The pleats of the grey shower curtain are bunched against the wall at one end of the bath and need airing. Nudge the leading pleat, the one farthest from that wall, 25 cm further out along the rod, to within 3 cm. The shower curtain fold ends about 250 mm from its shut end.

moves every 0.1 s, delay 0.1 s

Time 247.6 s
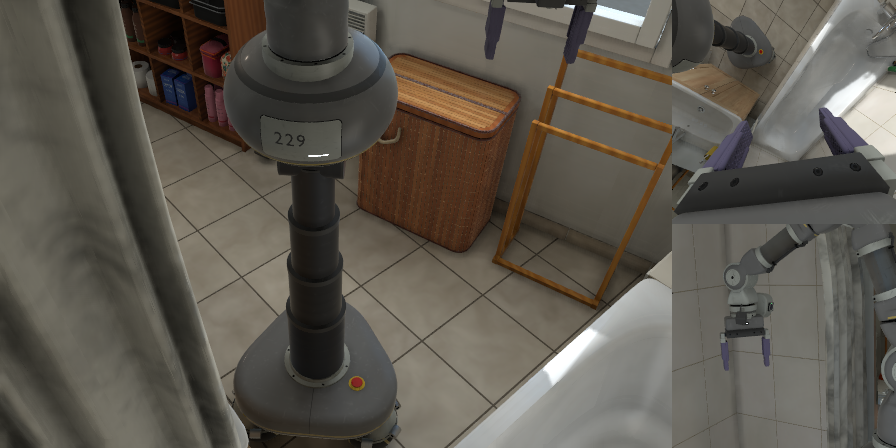C545 R565611436500600500600500491094e510515487

hold
R495501496499501501500
R488503488497503502500
R478505477494505503500
R468508467492508504500
R460509459489510505500
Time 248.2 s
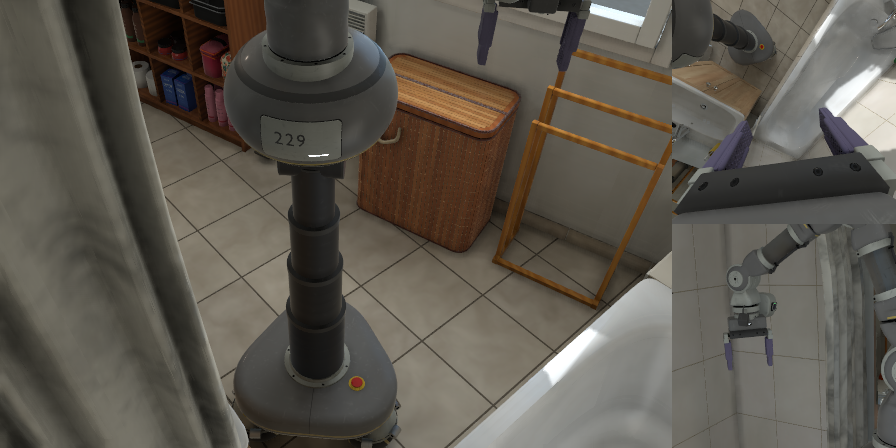C545 R561612432498600496599502488094e509515487

R453511453488512506500
R451511450487512507500
R449512448486512507500
R448511448486512507500
R448511448486513507500
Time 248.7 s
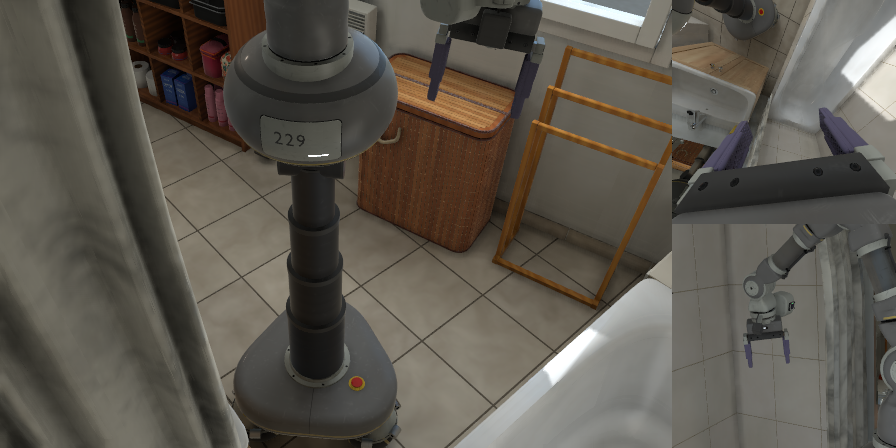C545 R544616415489598483596506473094e509515484

R447511448486513507500
R448511449485513508500
R448510448485512508500
R448510449485512508500
R448509449486512507500
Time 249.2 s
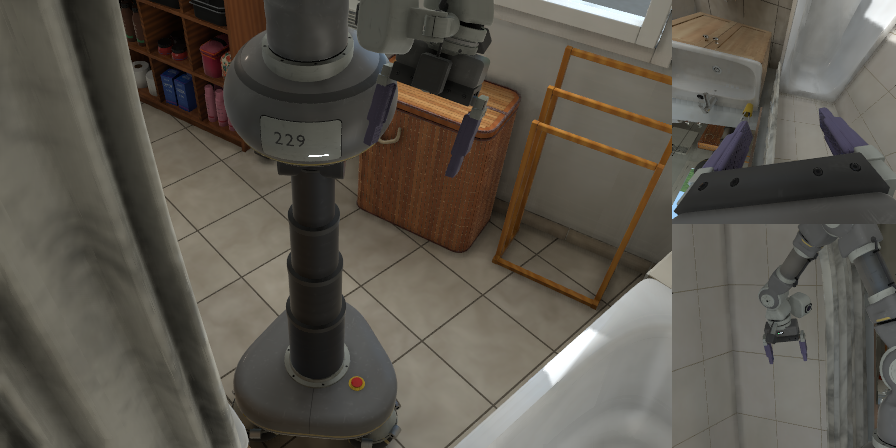C545 R521621392473591467588509454094e512518477

R448510449486513507500
R448509449486513507500
R447509449485513507500
R447508449485512507500
R447508450485512508500
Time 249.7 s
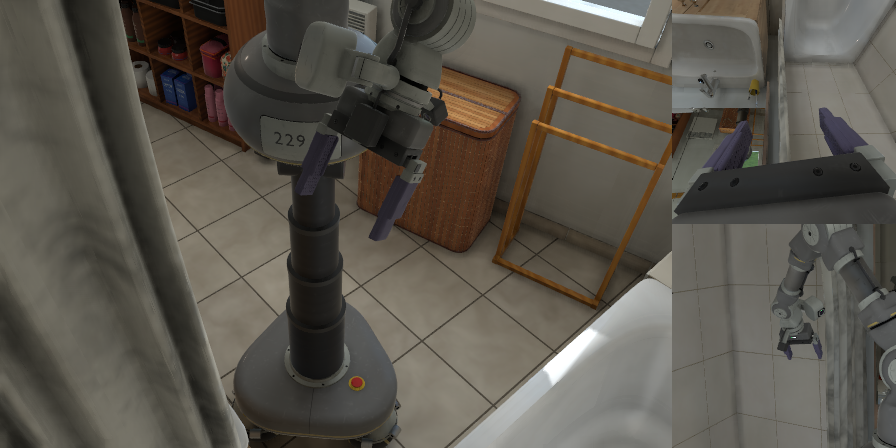C545 R502625374460582458579507439094e519526465

R450507452486511507500
R454506457487511507500
R462504464489509506500
R470502472491507505500
R480500482
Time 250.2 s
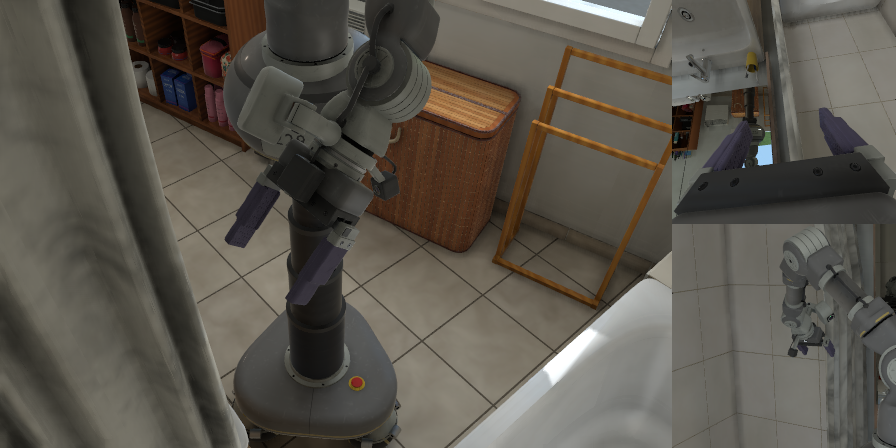C545 R481628354445568452566502425094e527539451

hold
hold
hold
R500500500
hold
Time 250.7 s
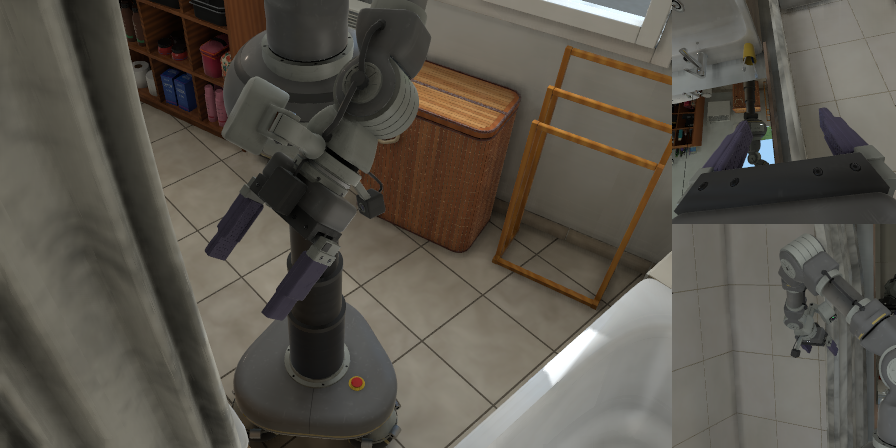C545 R477628351442565451565500424094e528543448

R498500498
R493500491
R487499482
R480500474499501500500
R475500471
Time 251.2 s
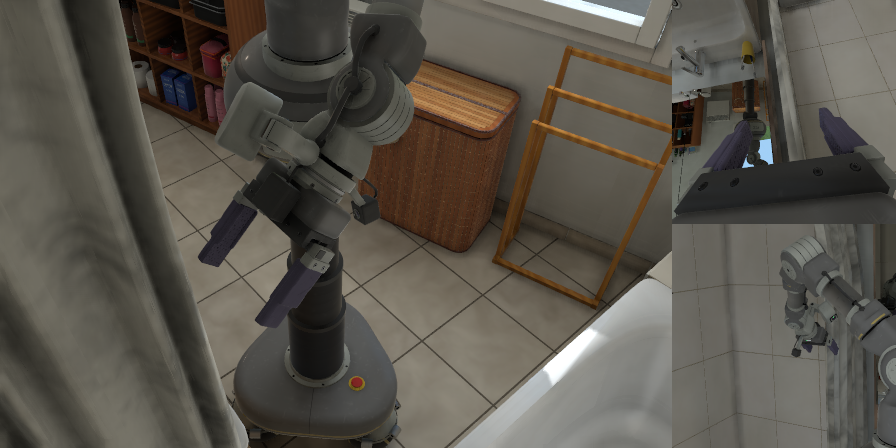C545 R475628347442565451565500424094e527544446

R474500473
R476499477
R480499482
R485499487
R491499492
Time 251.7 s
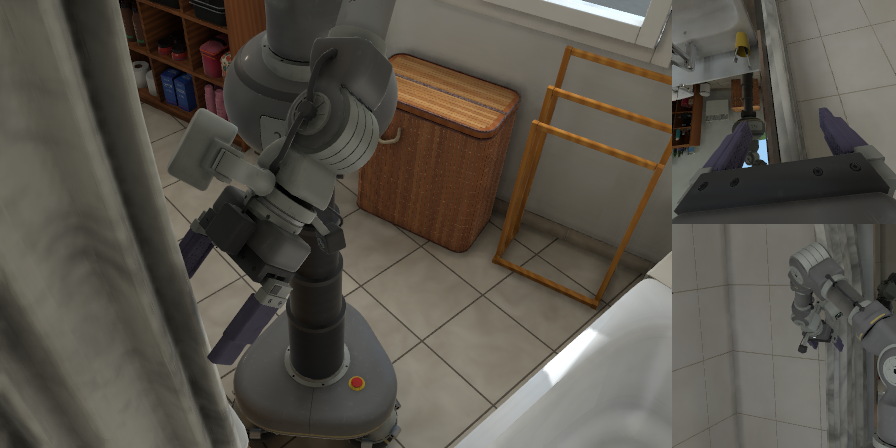C545 R465629338441565452564500423094e519548437

hold
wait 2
R500500500500500500460
R500500500500500500460
R500500501500500500460
R500499501
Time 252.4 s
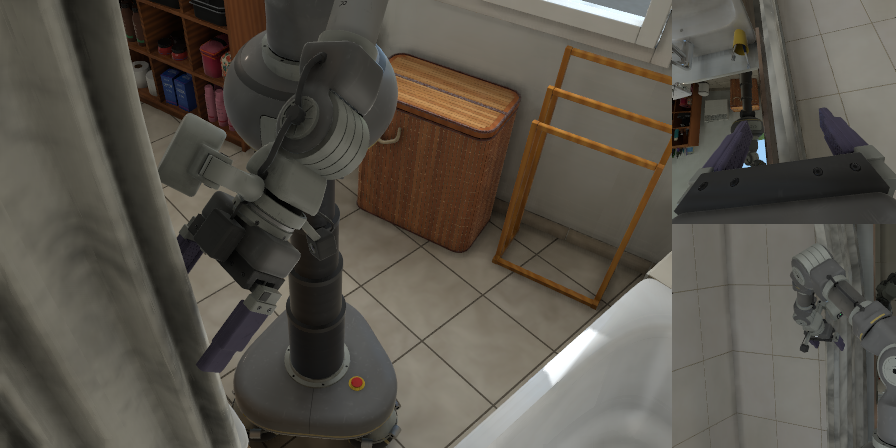C545 R464628336442565451564500423094e517549436

R500499501500500500460
R500499500500500500460
R500500500500500500460
R497500502500500500490
R499500503500500500490
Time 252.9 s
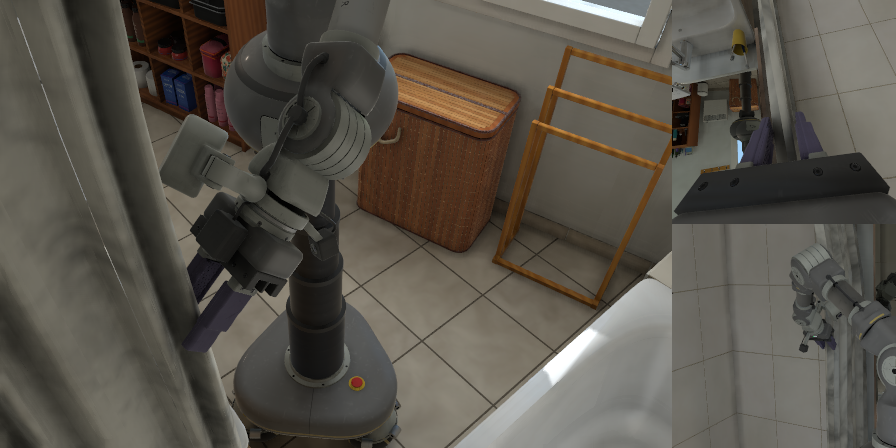C545 R464628336442565451564500424033e517549436

R505500508500500500490
R512500515
R523500524
R531500531
R537500536501501500500
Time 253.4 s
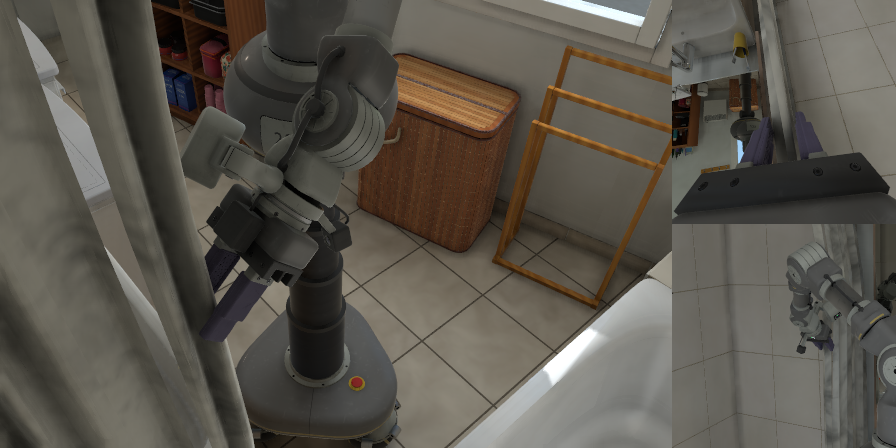C545 R469628340442565450565499424033e520547439

R541499539
R543499541
R544499542501501500500
R544499542
R544499542
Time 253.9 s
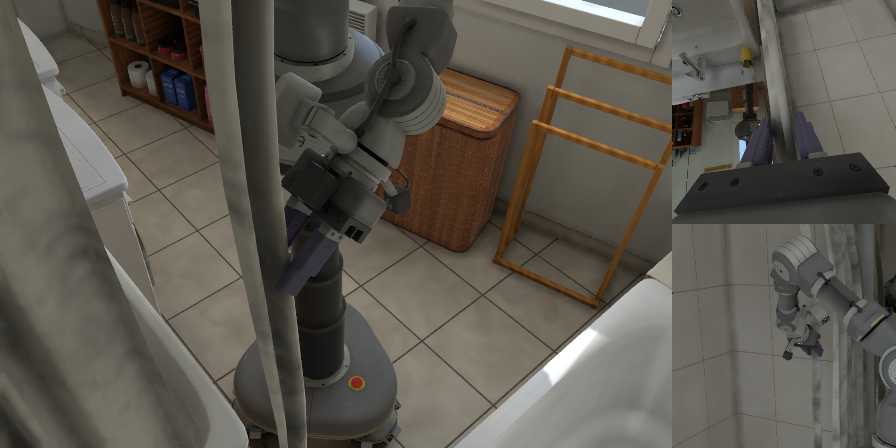C545 R487628354442564450565499424033e533543451

R544499541500501500500
R543499541
R540499538500500500500
R536499534
R528499527
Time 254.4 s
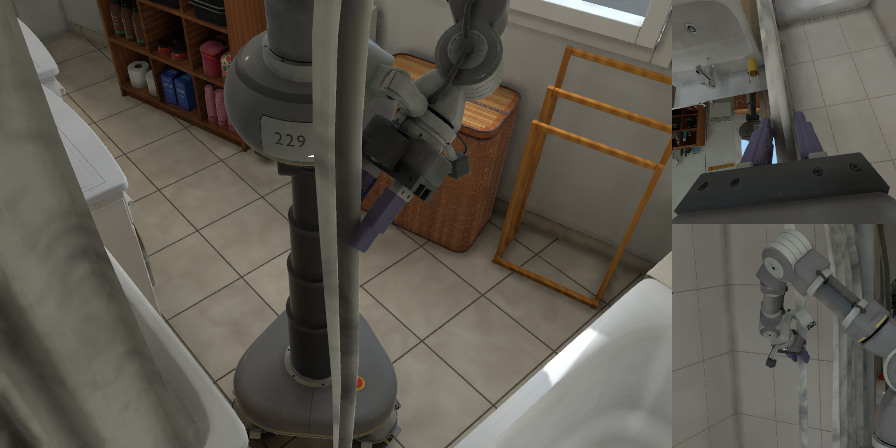C545 R505628370442564450565499424033e543540466

R520499520
R511499513
hold
hold
hold
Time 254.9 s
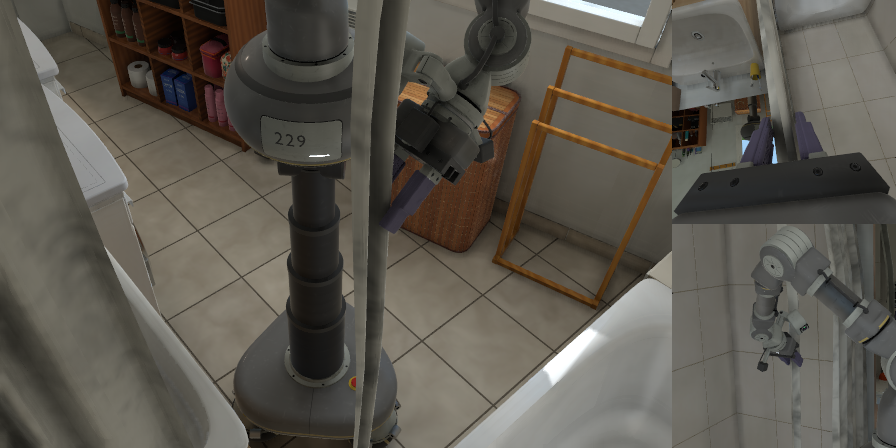C545 R512628376442564449565499424033e546539473

R499499501500500500500
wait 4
R499499501500500500540
R499499501500500500540
R499499501500500500540
R499499501500500500540
R499499501500500500540
R500500500500500500538
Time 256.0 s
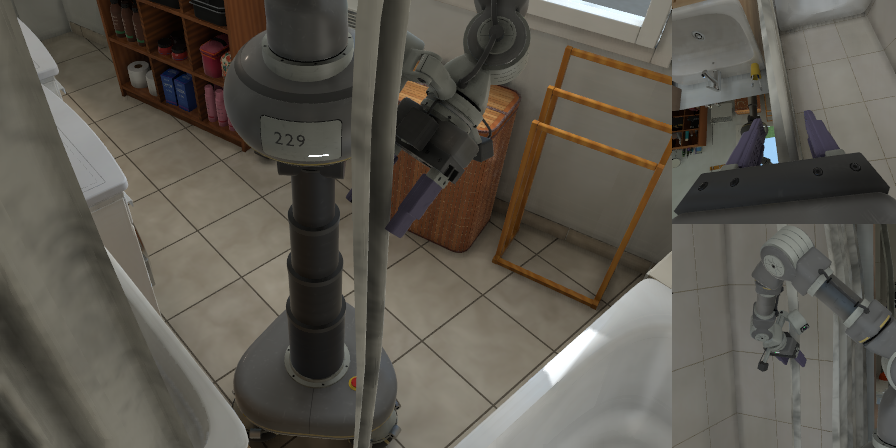C545 R512628376442564450565499424056e546539473

hold
hold
hold
hold
R503499503
R510499510
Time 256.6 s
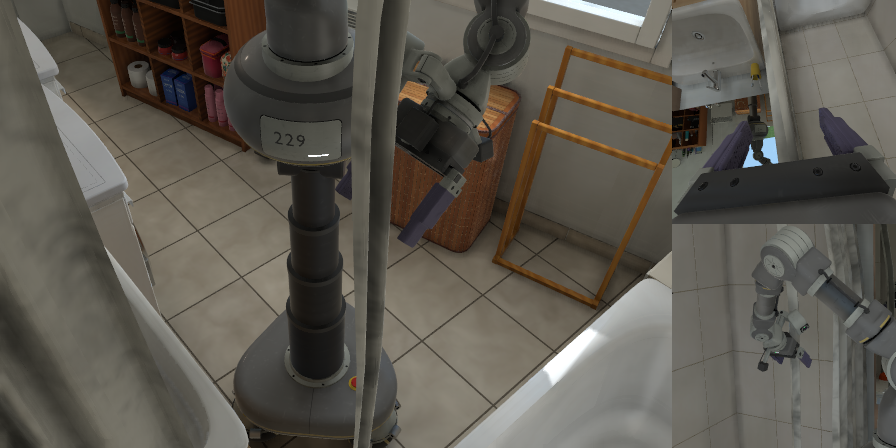C545 R512628376442564450565499424094e546539472

R519497518
R528495525
R534491529
R536487531
R533484529
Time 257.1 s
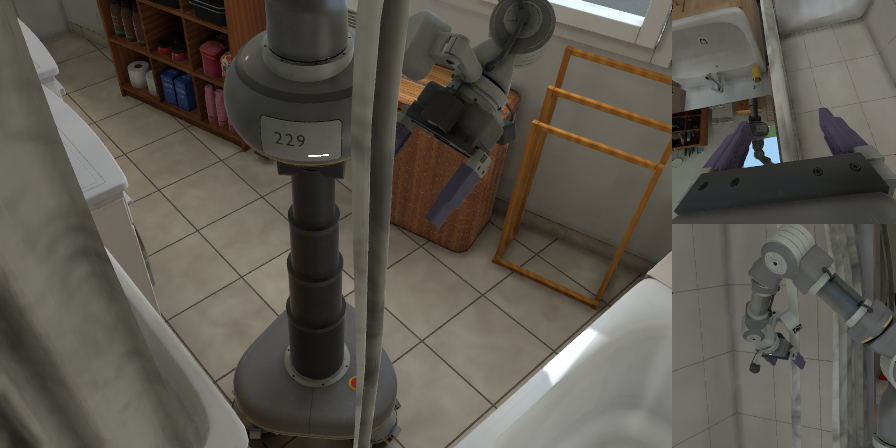C545 R521626384442564449565499424094e548537479

R528483525
R520485519
R512490511
hold
hold
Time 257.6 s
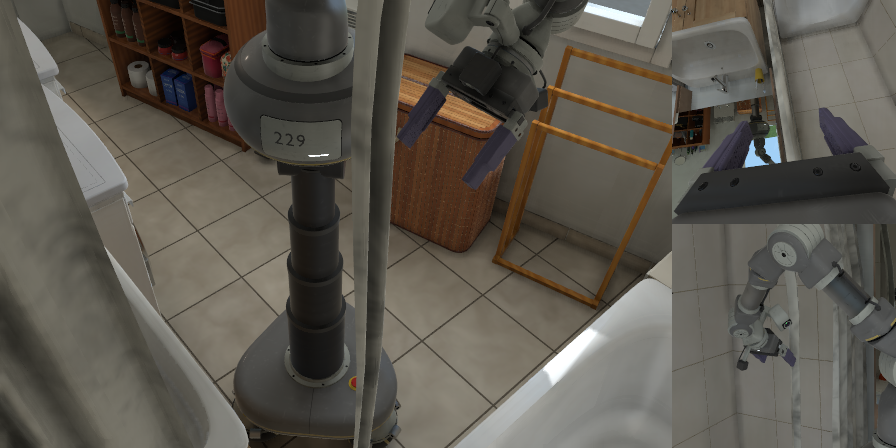C545 R531621392442564449565499424094e546533488

R500500500
hold
hold
hold
hold
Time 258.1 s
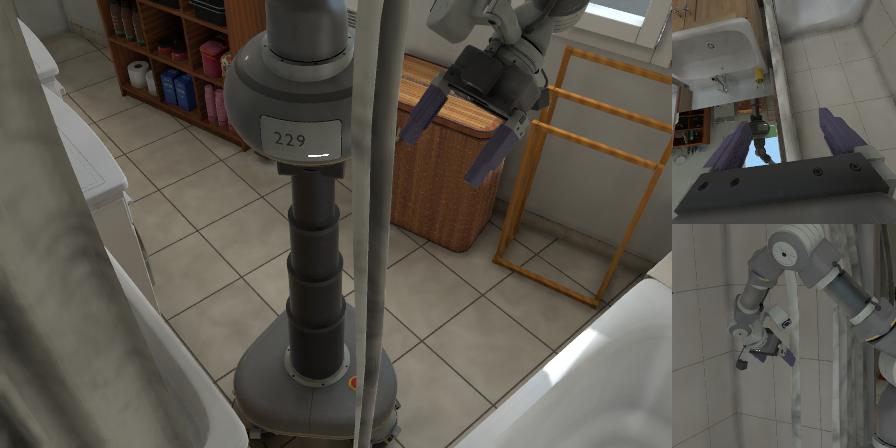C545 R531621392442564450565499424094e546533488

hold
hold
hold
hold
hold
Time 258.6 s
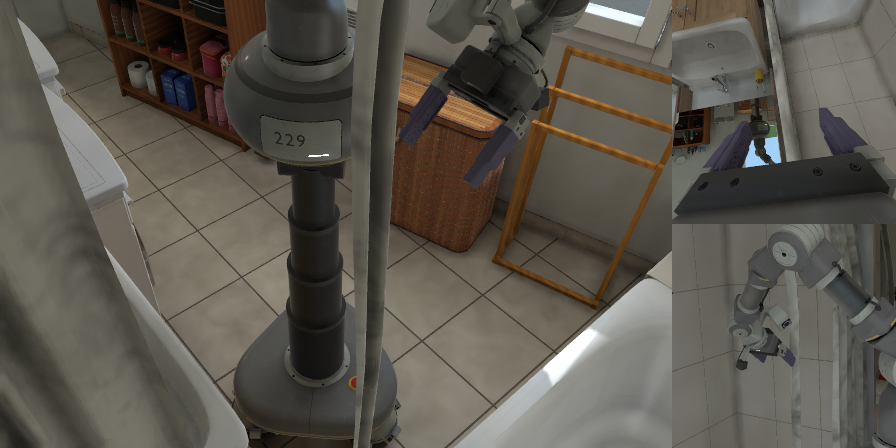C545 R531621392442564450565499424094e546533488

done
